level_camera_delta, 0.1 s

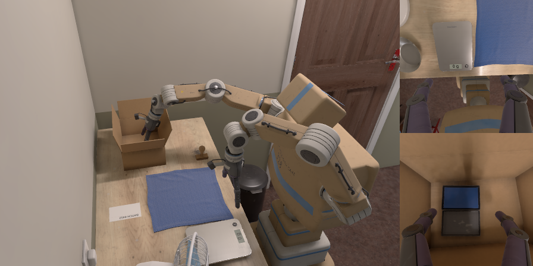R -267 990 1272, -42 91 -7, -13 2 99, 115, tips 0 -66 147, 0 65 147. L 120 845 814, 0 100 0, -23 0 97, 126, tips 0 75 146, 0 -74 147. Camera 1071, 1 59 80, 100 -1 0

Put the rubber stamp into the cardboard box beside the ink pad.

R527454516498509502502t500499500i500501499 L500500501500500500500
